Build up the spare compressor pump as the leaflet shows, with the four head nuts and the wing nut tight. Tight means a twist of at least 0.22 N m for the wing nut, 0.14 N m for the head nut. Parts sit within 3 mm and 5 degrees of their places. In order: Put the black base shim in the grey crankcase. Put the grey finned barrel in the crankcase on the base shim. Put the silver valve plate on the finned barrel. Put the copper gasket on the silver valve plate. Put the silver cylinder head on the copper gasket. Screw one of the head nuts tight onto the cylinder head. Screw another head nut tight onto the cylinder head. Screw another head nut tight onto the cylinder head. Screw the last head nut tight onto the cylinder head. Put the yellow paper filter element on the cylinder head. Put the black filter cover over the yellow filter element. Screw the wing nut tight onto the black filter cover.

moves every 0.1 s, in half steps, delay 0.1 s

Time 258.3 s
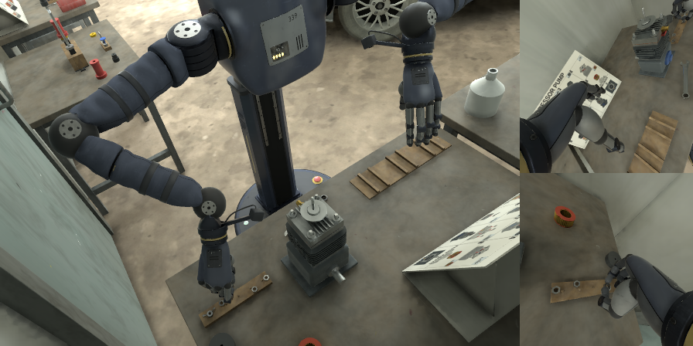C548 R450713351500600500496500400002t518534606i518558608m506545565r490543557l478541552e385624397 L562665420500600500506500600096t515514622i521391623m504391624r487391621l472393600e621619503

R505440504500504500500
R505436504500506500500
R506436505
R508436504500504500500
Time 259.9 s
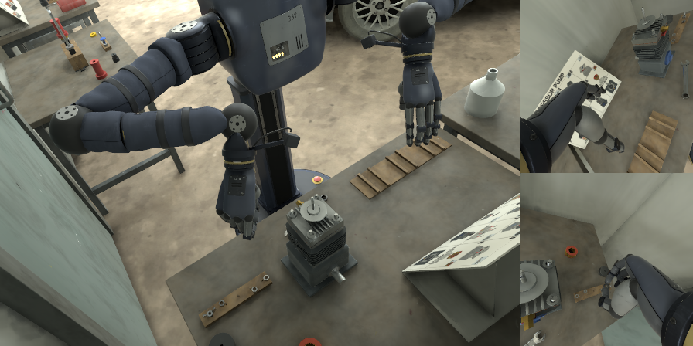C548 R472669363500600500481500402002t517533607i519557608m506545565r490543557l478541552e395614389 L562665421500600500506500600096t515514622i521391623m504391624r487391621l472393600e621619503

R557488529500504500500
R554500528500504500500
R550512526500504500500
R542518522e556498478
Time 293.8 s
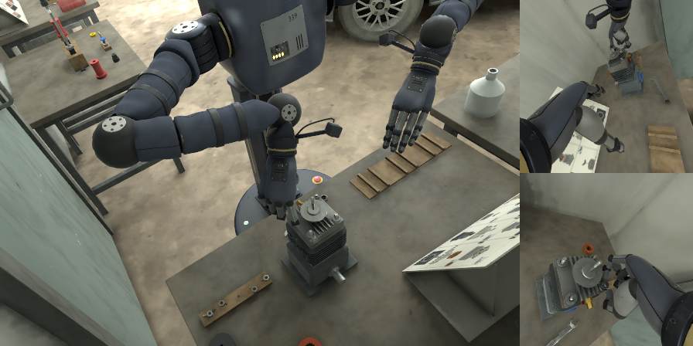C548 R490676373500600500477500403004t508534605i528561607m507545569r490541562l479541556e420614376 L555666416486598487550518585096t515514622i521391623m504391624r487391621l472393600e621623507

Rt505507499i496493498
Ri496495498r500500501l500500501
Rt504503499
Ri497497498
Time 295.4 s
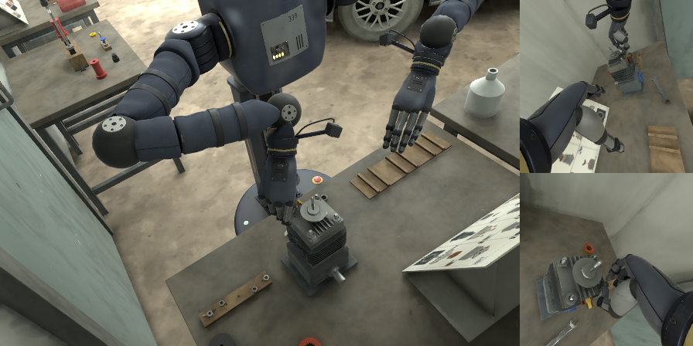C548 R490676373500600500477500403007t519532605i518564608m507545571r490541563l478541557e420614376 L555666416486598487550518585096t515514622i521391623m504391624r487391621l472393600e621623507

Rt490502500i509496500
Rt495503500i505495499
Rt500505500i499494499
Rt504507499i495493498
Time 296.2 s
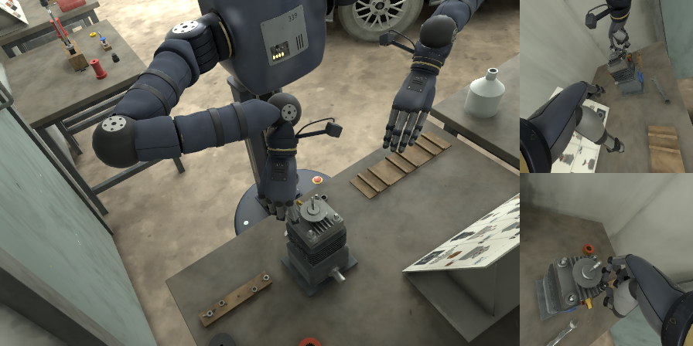C548 R490675373500600500477500403000t510537606i526557608m507545571r490541563l478541557e420614376 L555666416486598487550518585096t515514622i521391623m504391624r487391621l472393600e621623507

Rt505503498i496497498
Rt506503497i496497497
Rt506503497i496496497
Rt505504498
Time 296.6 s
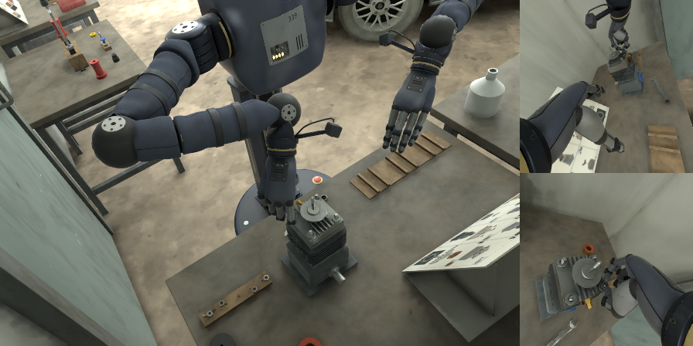C548 R490676373500600500477500403001t514536606i522558608m507545571r490541563l478541557e420614377 L555666416486598487550518585096t515514622i521391623m504391624r487391621l472393600e621623507

Rt504504498i498496498
Rt502499500i498500500
Rt502498500i499503500
Rt502497500i500505500
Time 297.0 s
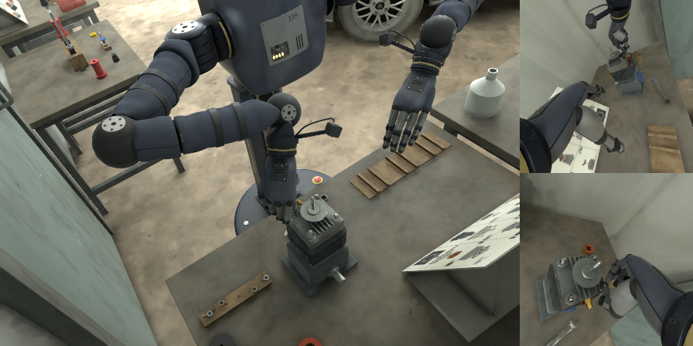C548 R490676373500600500477500403002t518535606i518559608m507545571r490541563l478541557e420614377 L555666416486598487550518585096t515514622i521391623m504391624r487391621l472393600e621623507

Rt500497500
Rt495499500i504502500
Rt490501500i508499500
R500500500t489502500i510496500
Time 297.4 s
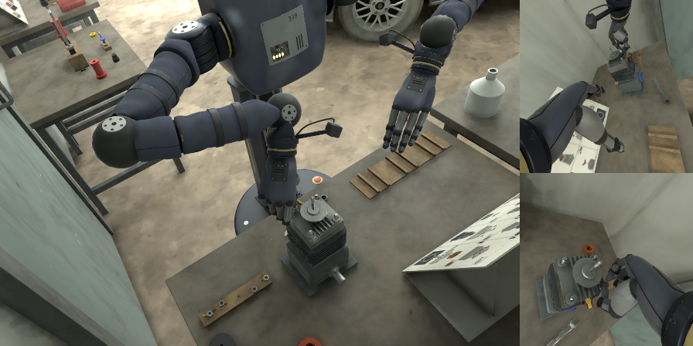C548 R490676373500600500477500403007t518532605i519564608m507545571r490541563l478541557e420614376 L555666416486598487550518585096t515514622i521391623m504391624r487391621l472393600e621623507

Rt493503500
Rt498504499i501495499
Rt503506499i497494498
Rt505507499i496493498
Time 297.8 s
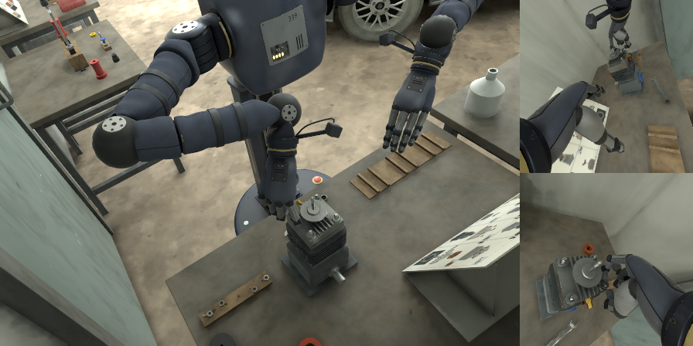C548 R490676373500600500477500403002t507535605i529559607m507545571r490541563l478541557e420614376 L555666416486598487550518585096t515514622i521391623m504391624r487391621l472393600e621623507

Rt505504500i497495499
Ri497496499
Rt505503498i496497498
Rt506502498
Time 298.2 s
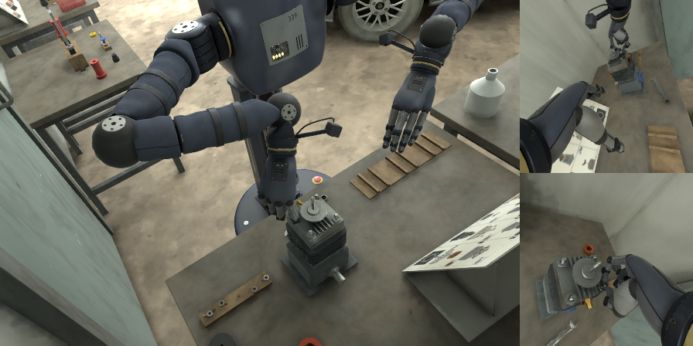C548 R490675373500600500477500403000t510538606i526557608m507545571r490541563l478541557e420614376 L555666416486598487550518585096t515514622i521391623m504391624r487391621l472393600e621623507

Ri496497497
Rt506503497i496496497
Rt506504498i496496498
hold
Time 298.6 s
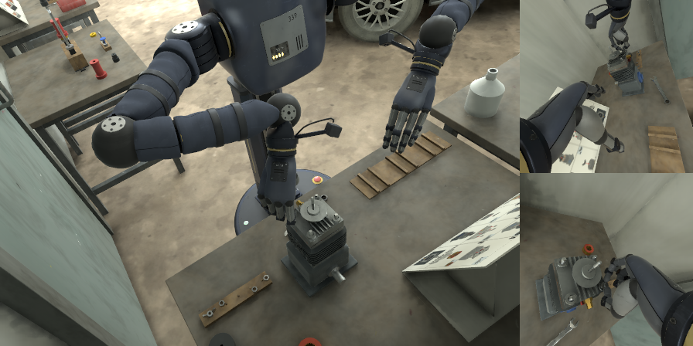C548 R490676373500600500477500403001t515536606i522558608m507545571r490541563l478541557e420614377 L555666416486598487550518585096t515514622i521391623m504391624r487391621l472393600e621623507

Rt504504498i499496498
Rt502499500i499502500
Rt502497499i499505499
Ri499505500
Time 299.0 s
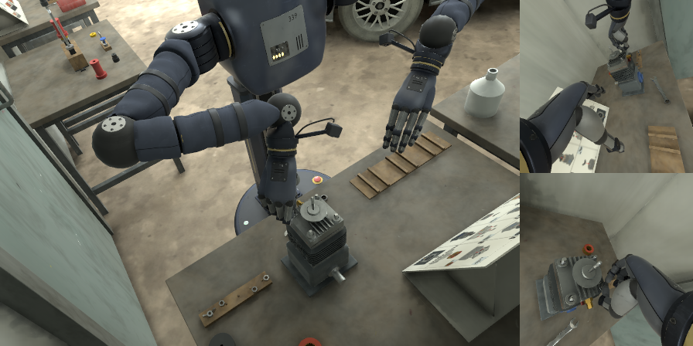C548 R490676373500600500477500403002t518535606i519559608m507545571r490541563l478541557e420614376 L555666416486598487550518585096t515514622i521391623m504391624r487391621l472393600e621623507

Rt497498500i503503500
Rt492500500i507500500
Rt489501500i510497500
Rt490502500i508496500
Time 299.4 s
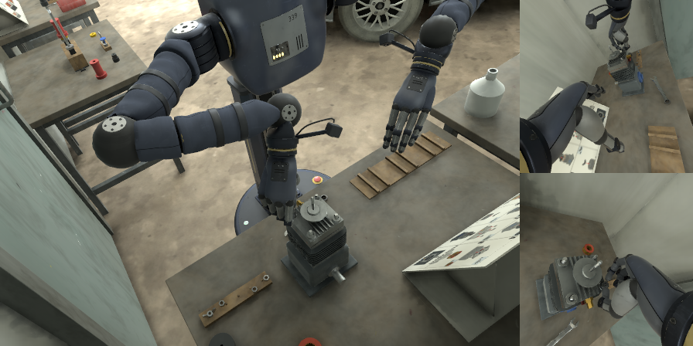C548 R490676373500600500477500403006t516533605i522563607m507545571r490541563l478541557e420614376 L555666416486598487550518585096t515514622i521391623m504391624r487391621l472393600e621623507

Rt496503500i503495499
R500500500t501505500i498494499
Rt505507499i496493498
Rt505505499i496495499
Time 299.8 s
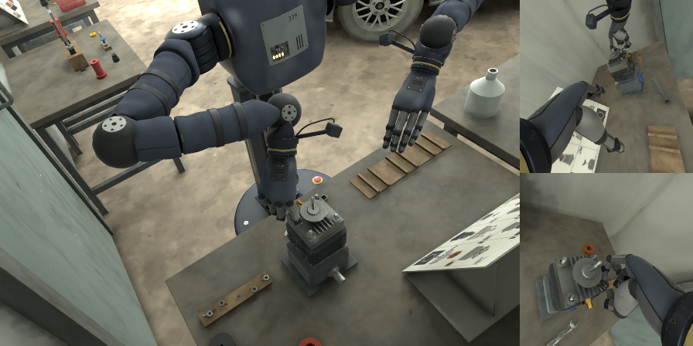C548 R490676373500600500477500403000t508536605i528558607m507545571r490541563l478541557e420614376 L555666416486598487550518585096t515514622i521391623m504391624r487391621l472393600e621623507

hold
Rt505503498i497497498
Rt505503498i496497498
Rt506503498i496497498
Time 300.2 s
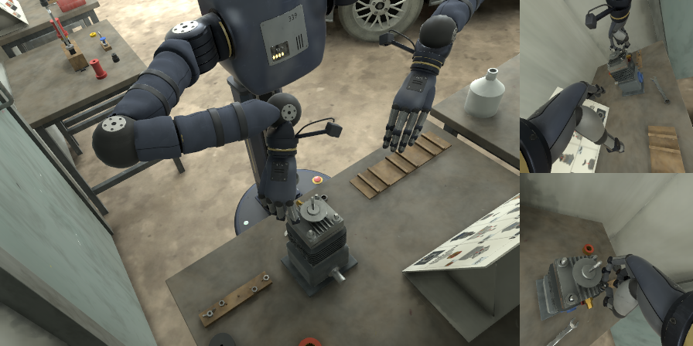C548 R490676373500600500477500403000t510537606i526557608m507545571r490541563l478541557e420614376 L555666416486598487550518585096t515514622i521391623m504391624r487391621l472393600e621623507

Rt506503498i496497498
Rt505503498i496496498
Rt505504498
hold
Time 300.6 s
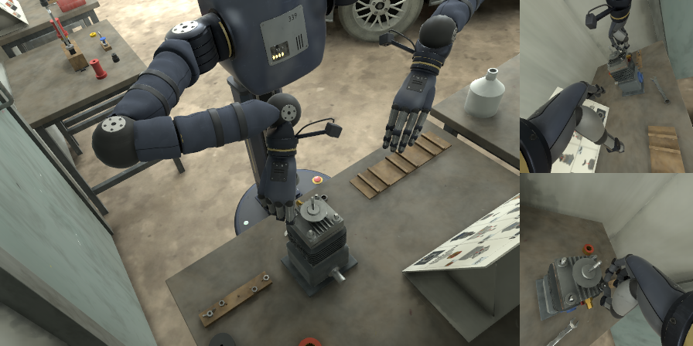C548 R490676373500600500477500403001t516536606i521559608m507545571r490541563l478541557e420614376 L555666416486598487550518585096t515514622i521391623m504391624r487391621l472393600e621623507

Rt503499500i499501500
Rt502498499i499504499
Rt502497499i499505500
Rt499497500i501504500
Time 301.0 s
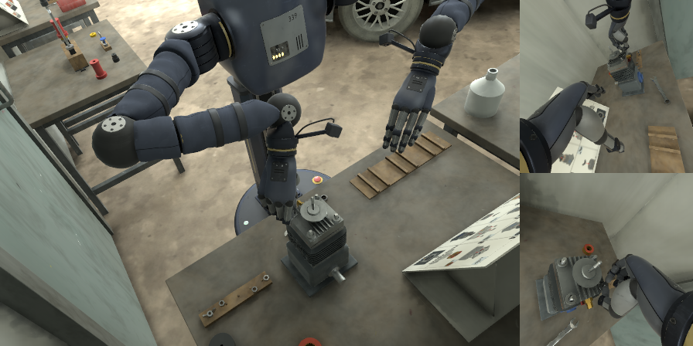C548 R490676373500600500477500403003t519535606i518560607m507545571r490541563l478541557e420614376 L555666416486598487550518585096t515514622i521391623m504391624r487391621l472393600e621623507

Rt494499500i505501500
Rt490501500i509498500
Rt489502500i509496500
Rt493503500i505496500
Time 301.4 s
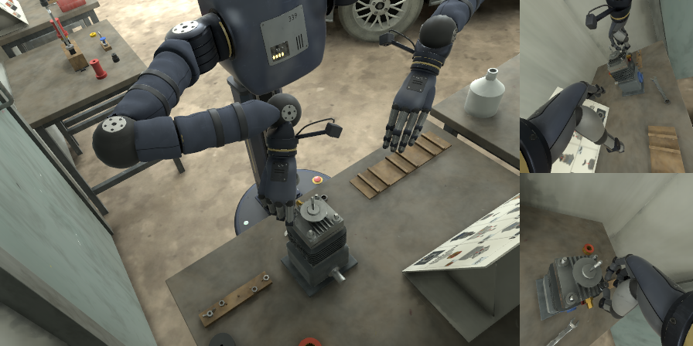C548 R490676373500600500477500403006t514533605i524563608m507545571r490541563l478541557e420614376 L555666416486598487550518585096t515514622i521391623m504391624r487391621l472393600e621623507

Rt499504500i500495499
Rt504506499i497493498
Rt505507499i496493498
Rt504504499i497496499
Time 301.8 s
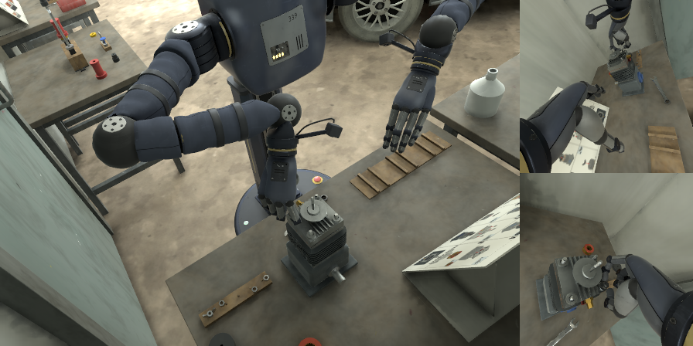C548 R490676373500600500477500403000t509537605i527556607m507545571r490541563l478541557e420614376 L555666416486598487550518585096t515514622i521391623m504391624r487391621l472393600e621623507

Rt504503499
Rt505502498i496497498
Rt506502498
Rt506503498i495497498
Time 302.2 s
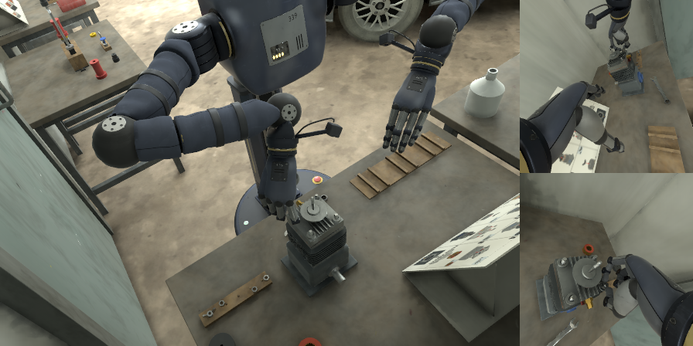C548 R490676373500600500477500403000t510537606i526557608m507545571r490541563l478541557e420614376 L555666416486598487550518585096t515514622i521391623m504391624r487391621l472393600e621623507

Rt506504497
Rt505504497i496496497
Rt505504498
Ri499496498
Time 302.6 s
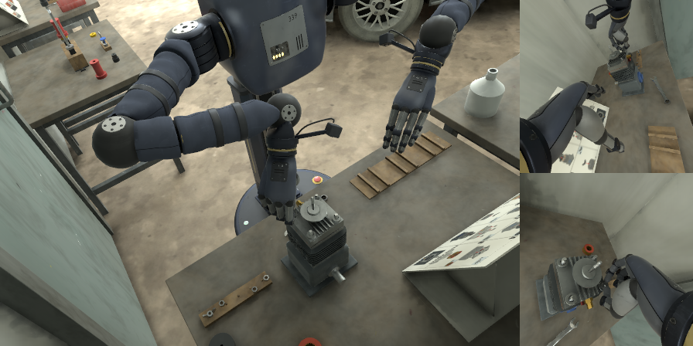C548 R490676373500600500477500403001t516535606i520559608m507545571r490541563l478541557e420614376 L555666416486598487550518585096t515514622i521391623m504391624r487391621l472393600e621623507

Rt502499500i499502500
Rt501497499i499505500
Ri500505500
Rt496498500i503503500
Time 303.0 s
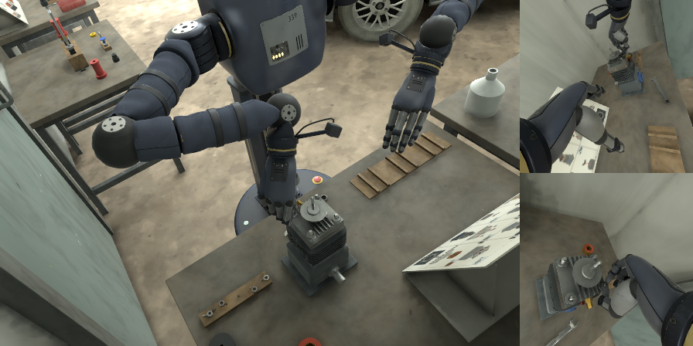C548 R490676373500600500477500403003t519534605i518561608m507545571r490541563l478541557e420614376 L555666416486598487550518585096t515514622i521391623m504391624r487391621l472393600e621623507

Rt492500501i508499500
Rt489502501i510497500
Ri507496500
R500500500t497504499i502495499
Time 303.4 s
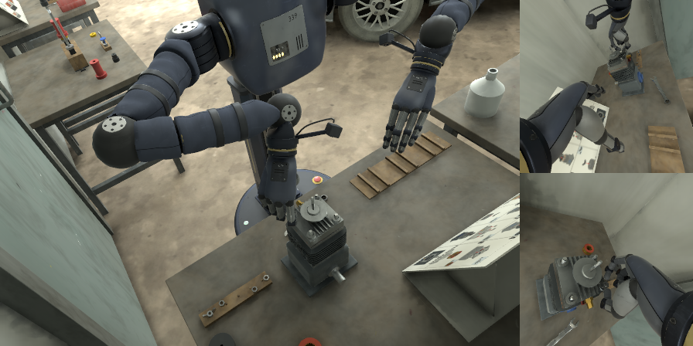C548 R490676373500600500477500403005t511533606i526562608m507545571r490541563l478541557e420614376 L555666416486598487550518585096t515514622i521391623m504391624r487391621l472393600e621623507

Rt502506499i497494499
Rt505507498i496493498
Rt505504499
Ri497496498
